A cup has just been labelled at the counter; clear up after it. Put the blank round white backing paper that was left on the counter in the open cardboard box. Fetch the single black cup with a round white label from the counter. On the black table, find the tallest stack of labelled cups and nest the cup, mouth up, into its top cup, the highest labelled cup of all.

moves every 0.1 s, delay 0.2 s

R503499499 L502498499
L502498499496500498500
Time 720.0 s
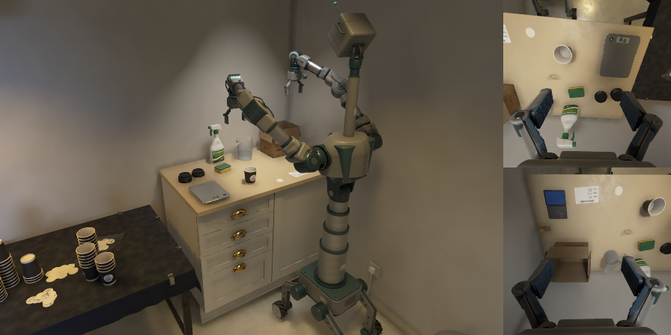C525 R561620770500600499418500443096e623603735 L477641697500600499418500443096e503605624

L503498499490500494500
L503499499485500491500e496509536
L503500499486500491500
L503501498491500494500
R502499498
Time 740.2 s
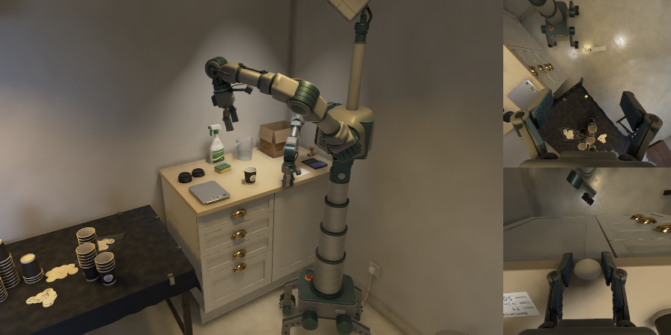C525 R552740705500600500415500447043e578643768 L480602560525597496486500401096e541570538

hold
hold
hold
R501498500500500500497
R501495499500500500497
R501492500
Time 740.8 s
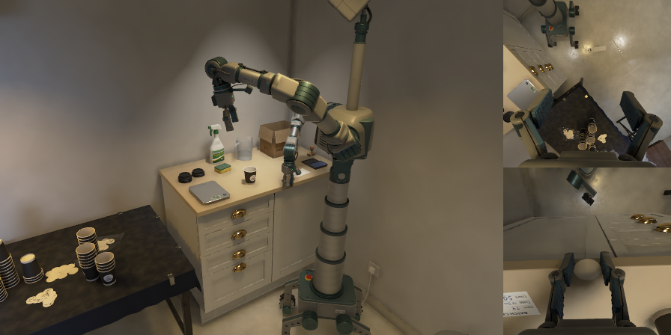C525 R552740705500600500415500447039e578643768 L481602560525597496486500401096e542570538

R501488500
R498486504
R494486511
R494489512
hold
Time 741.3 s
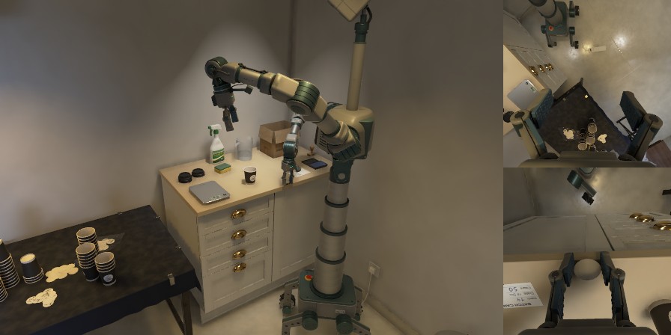C525 R551734707500600499415500447039e581640770 L481602560525597496486500401096e542570538

hold
hold
hold
R497495507501502500500
R492491516501505500500
R486486525500509500500
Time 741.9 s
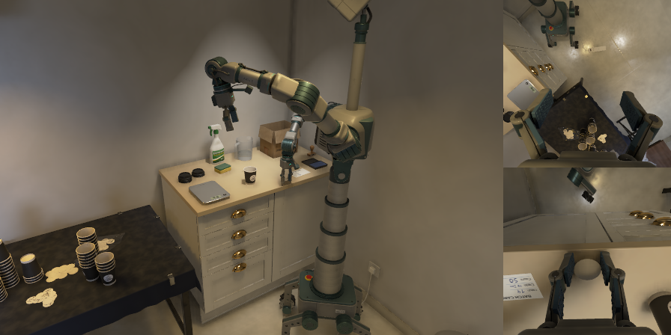C525 R549733710500600500415500448039e583638771 L480602560525597496486500401096e541570538

R482483533500512500500
R479480539500514501500
R479478543500515500500
R481475544500515500500
R483473544500515500500
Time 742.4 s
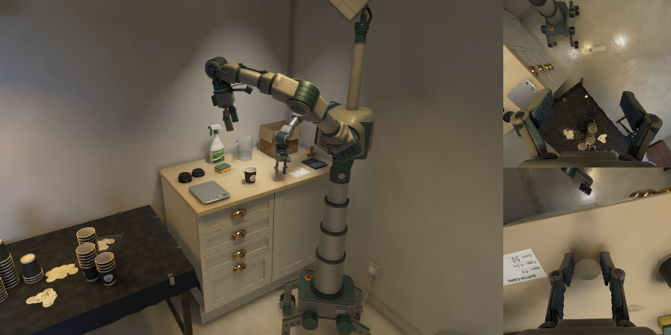C525 R538724728500600500405500469039e594633774 L481602560525597496486500401096e542570538

R486471544501515500500
R489470543501516500500
R493468543501516500500
R496467543500515500500
R498466542500515500500
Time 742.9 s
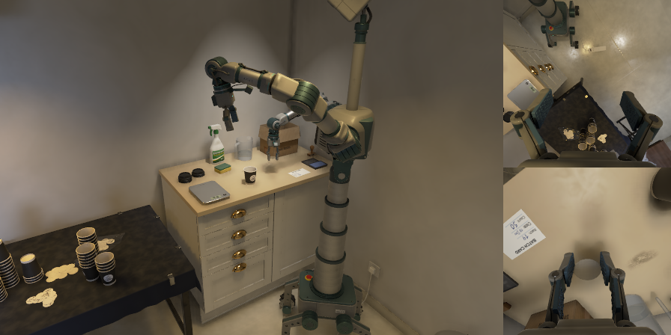C525 R531710750500600500400500495039e603630775 L481602561525597496486500401096e542570538

R500465542501515500500
R501465541501515500500
R502466542501515500500
R504468543501515500500
R508472544501516499500
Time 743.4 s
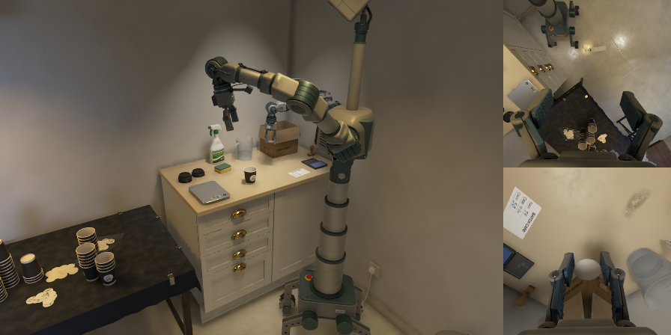C525 R529690776499600499403500526039e609628775 L481602561525597496486500401096e542570538

R513476546501517499500
R517480547501517500500
R521486547501516500500
R525490548501517500500
R527494547501516499500
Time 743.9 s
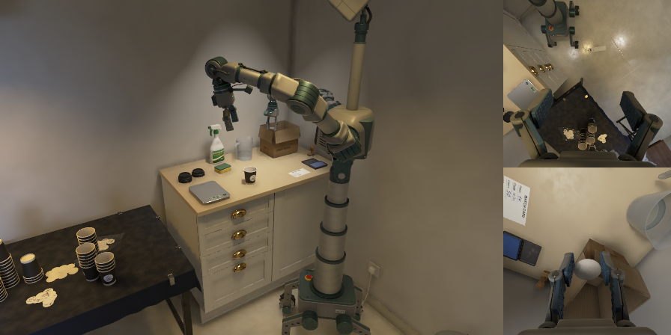C525 R535679802500600499416500554039e611627775 L481602561525597496486500401096e542570538

R529498545502516499500
R530500544502516499500
R530499543501515500500
R526499538501513500500
R522499532502511499500e484494500 Le498500503
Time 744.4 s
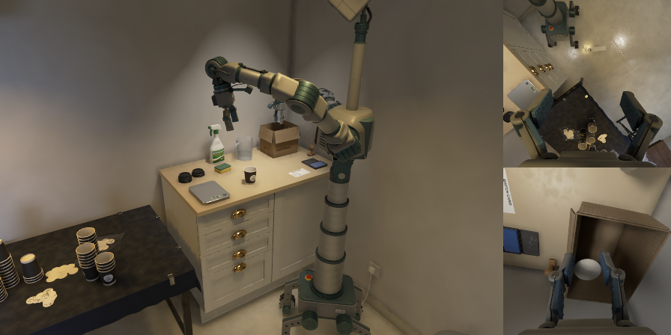C525 R548678825500600499434501575039e610627775 L481602561525597496486500401096e541570538

R515499521502508499500
R509497513502505500500
R505499505
R502498500
hold
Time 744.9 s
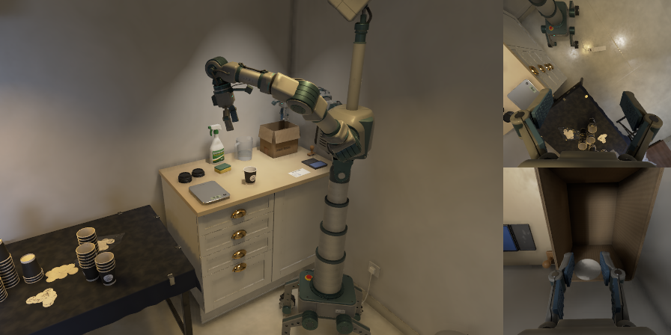C525 R556678839499600499446500584039e605625775 L481602561525597496486500401096e542570538

hold
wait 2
R501498497
hold
hold
R501497498
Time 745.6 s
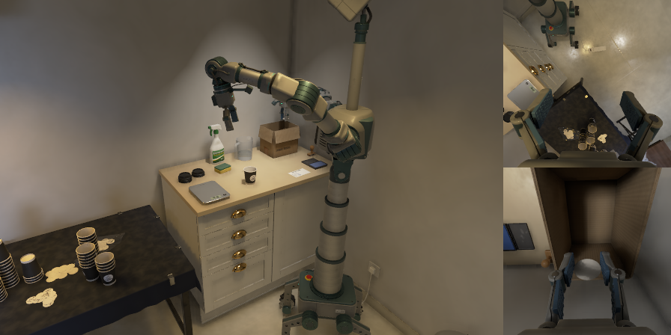C525 R556678839500600500446500584039e606625775 L481602561525597496486500401096e542570538

hold
R501498498
R501503498e495507500 L502504498e498506502
R501511498e495518500 L502512498e498514502
R501519498e495526500 L501520498e497521502
R501524498e496528500 L501525499e498523501
R501524498e496527500 L501525499e498523501
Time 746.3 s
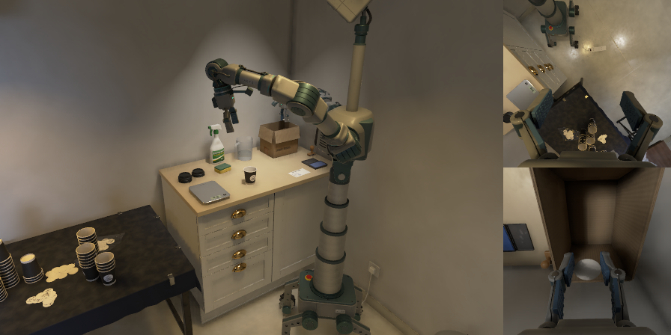C525 R556682839500600500446500584039e606632775 L481606561525597496486500401096e542575537

R501522498e495526500 L501523498e498522502
R501519498500500500500e495526500 L501519498e498521503
R501513498e495524500 L502513498e497519505
Re495516500 Le498512505
R501499498
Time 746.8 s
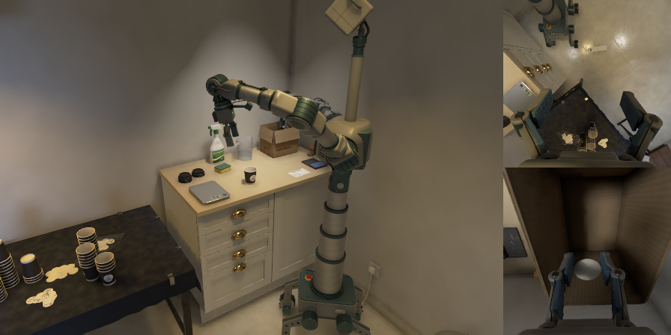C525 R556695839500600500446500584039e605646775 L481620561525597496486500401096e542586537

hold
hold
hold
R502506500
R502514501
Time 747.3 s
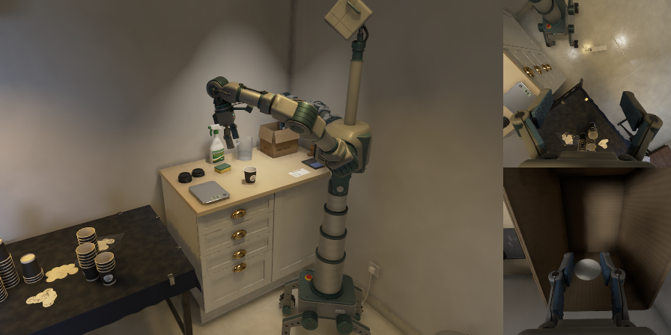C525 R556695839500600500446500584039e605647775 L481620561525597496486500401096e541587538

R502524502
R502531503
R502537502
R502539501
R502539500
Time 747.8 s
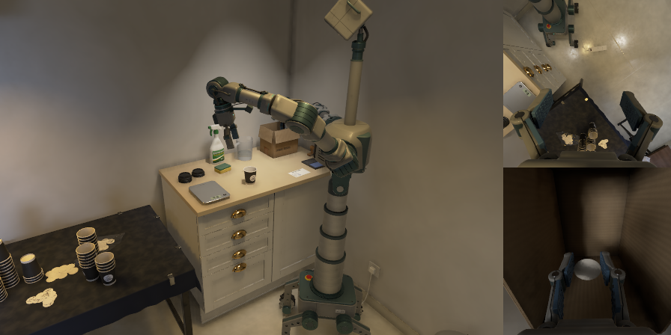C525 R557708841500600500446500584039e602651775 L481620561525597496486500401096e541587538

R501538499
R501533498
R501526498
R501517498
R501509498501500500514
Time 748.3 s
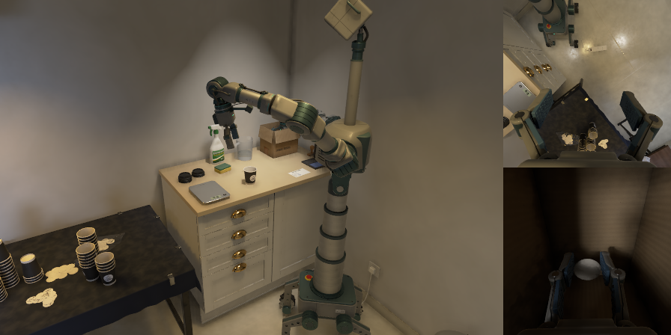C525 R557731841500600499446500584039e596659773 L481620561525597496486500401096e541587538

R501503497
hold
hold
hold
hold
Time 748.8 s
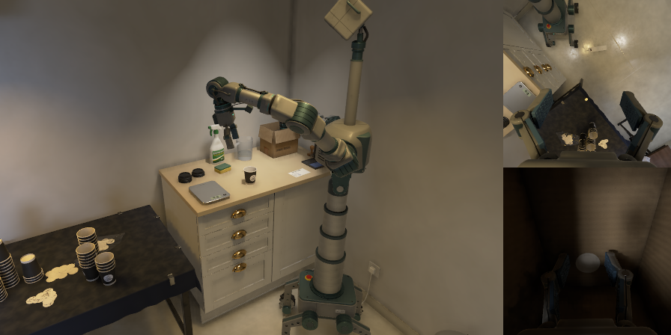C525 R557734841500600500446500584053e596660773 L481620561525597496486500401096e542587538

R501489498
R501478498
R502466498
R502457498
R502450497
R501446497
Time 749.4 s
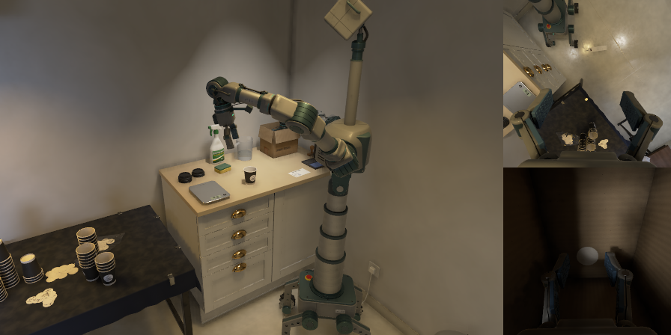C525 R557721841500600501446500584053e601654775 L481620561525597496486500401096e542587538

R501444498
R501445498
R501445498
R500446496499500500503
R494452485
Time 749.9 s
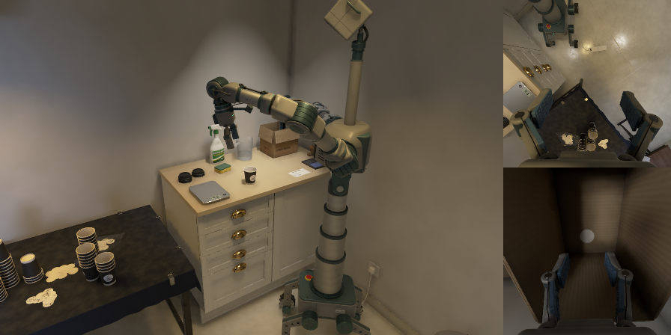C525 R557695841500600501446499584053e603647775 L481620561525597496486500401096e541587538

R488461473500500499508
R482477462
R478492454500500500505
R476500449499500500500
R476502449498500500505
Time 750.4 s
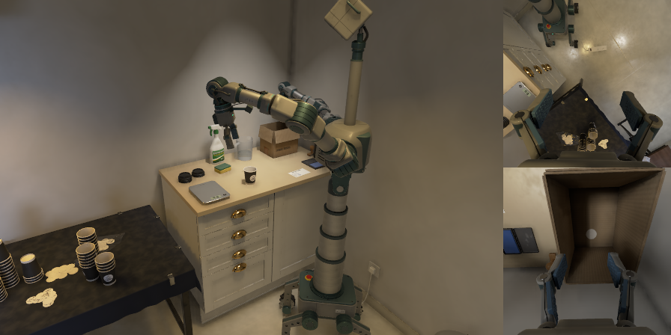C525 R550676827500600502446499584067e608644775 L481620561525597496486500401096e541587538

R476502450
R475502450498500500505
R475503450
R475504450499500501503
R475505450
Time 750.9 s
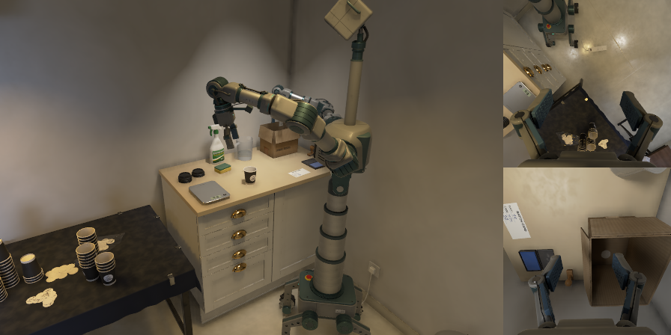C525 R537678800501600501446499584078e611644775 L481620561525597496486500401096e541587538

R476506450
R475507450498500500503e479505501
R476508451499500500505e476504500
R476508450e474504499
R476509450e470507497
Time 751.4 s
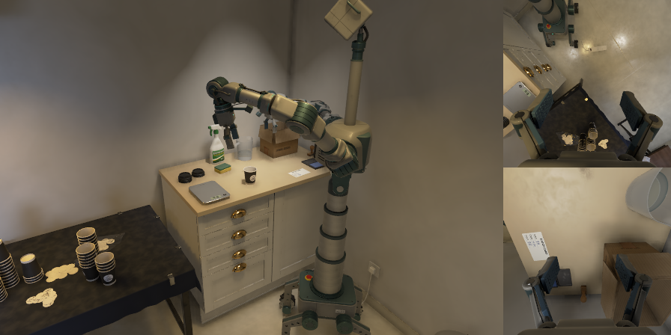C525 R525682774500600501447499585086e602646775 L481620561525597496486500401096e542587538

R476510451
R477511452499499500505
R477510453
R477511452
R477512452
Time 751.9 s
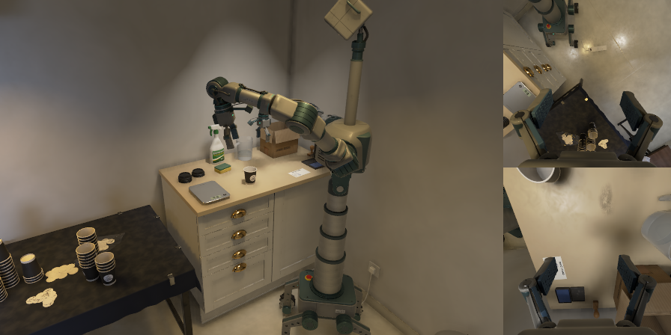C525 R514687750500600501446500584091e586651772 L481620561525597496486500401096e542587538

R477513454500500501505
R479517458
R482520462
R487522469499500500500
R490524476
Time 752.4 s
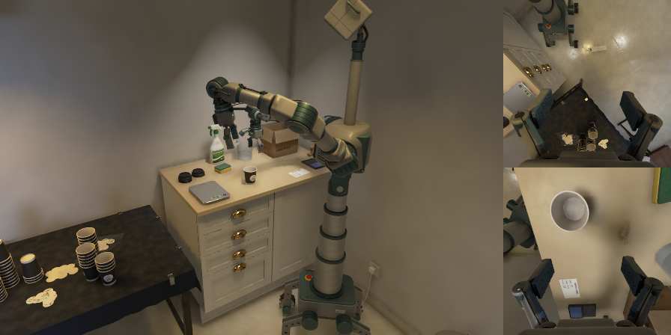C525 R501698724500600501446499584096e568657764 L481620560525597496486500401096e542587538

R492526482
R494526486
R497520491
R499512495e496503497
R500505498
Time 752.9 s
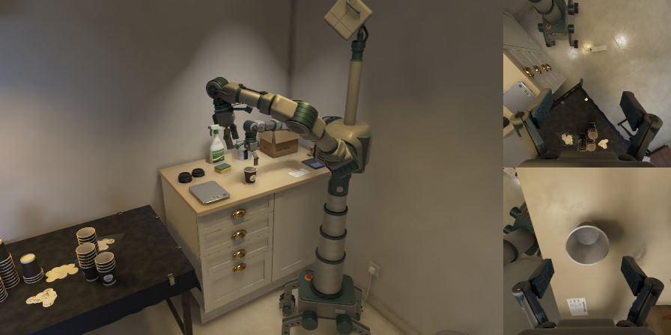C525 R497712714501600500446500584096e562664759 L481620560525597496486500401096e542587538

hold
hold
hold
hold
R501498501
R502498502
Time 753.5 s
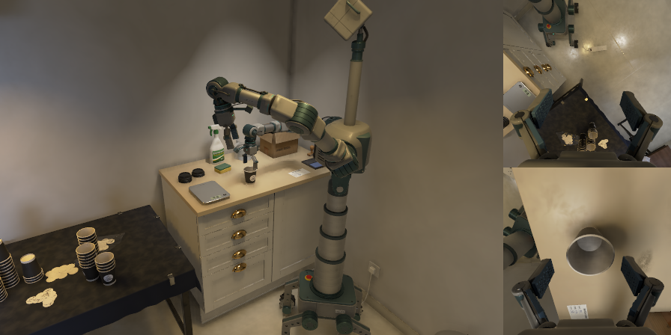C525 R496713713500600500446500584096e562664759 L481620560525597496486500401096e542587538

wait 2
R501499500
hold
R501499500
R501503502
R502507504
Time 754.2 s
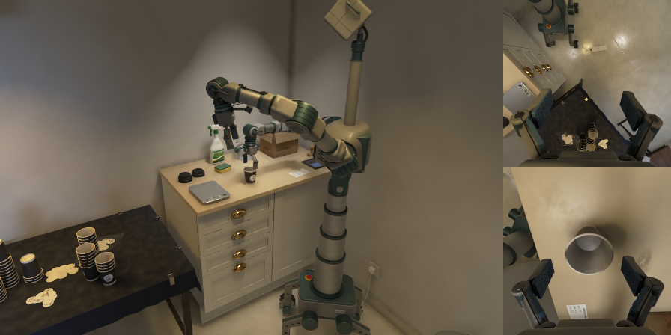C525 R496713714500600500446500584096e562664759 L481620560525597496486500401096e542587538

R502510503
R501510501
R501508500
R501505500
R501502500
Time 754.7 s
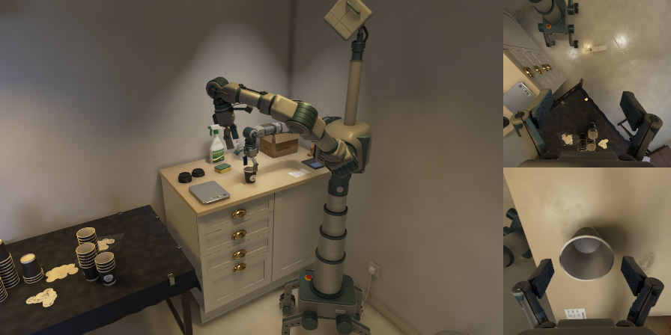C525 R497719715500600500446500584096e563666759 L481620560525597496486500401096e542587538

hold
hold
R501498499500500500494
hold
hold
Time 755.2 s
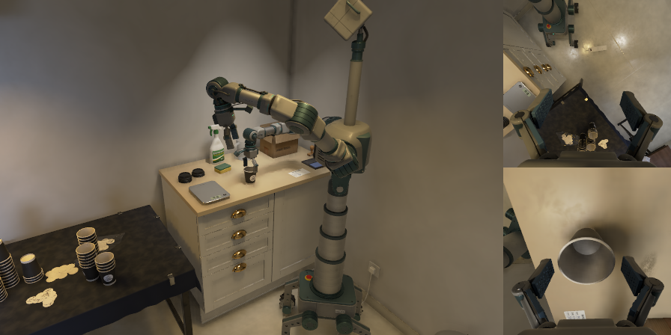C525 R497719715500600500446500584090e563666759 L481620560525597496486500401096e542587538

R501499500
R501499500500500501483
hold
R501498500500500500500
hold
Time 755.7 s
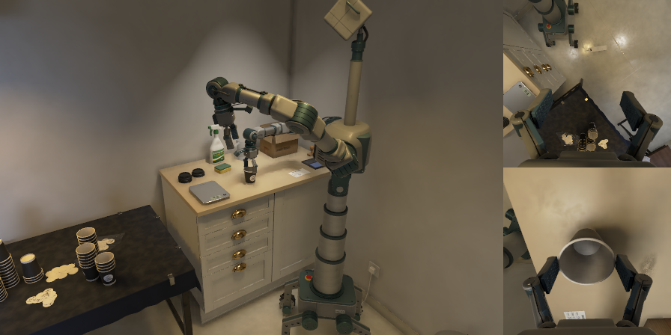C525 R496720715500600500446500584077e564666759 L481620560525597496486500401096e542587538

R501495500
R501487500 L501499500
R501476500
R502468499
R502464499
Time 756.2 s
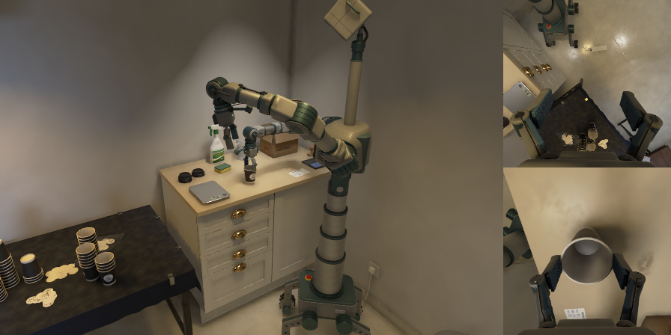C525 R496713716500600500446500584073e563664760 L480620560525597496486500401096e542587538

R501466499
R501472500
R501481500
R501489500
hold
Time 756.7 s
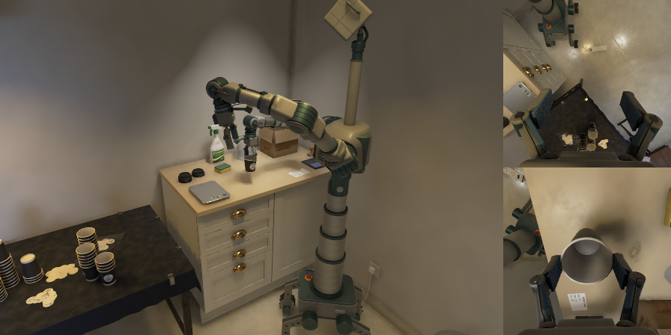C525 R497699716500600500446500584073e562658760 L481620560525597496486500401096e542587538

hold
hold
B502502499
B509509497
B519518495
B529526492
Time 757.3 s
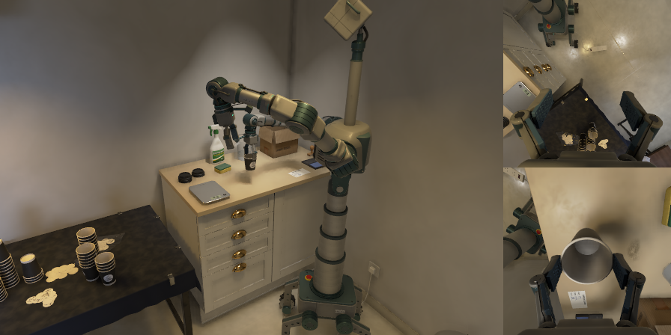C525 R496698716500600500446500584073e560658759 L480620561525597496486500401096e539587537

B536533490
B542539489
B545542488
B546541488
B543538488
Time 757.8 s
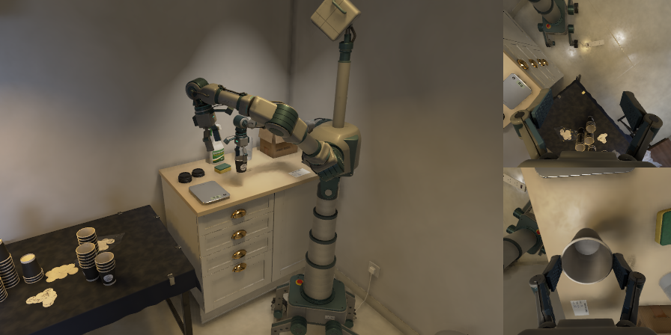C525 R476698703500600500449500586073e541658744 L453620549525597495482500402096e514588523

B538533489
B532528491
B523520494
B513511497
B505504501
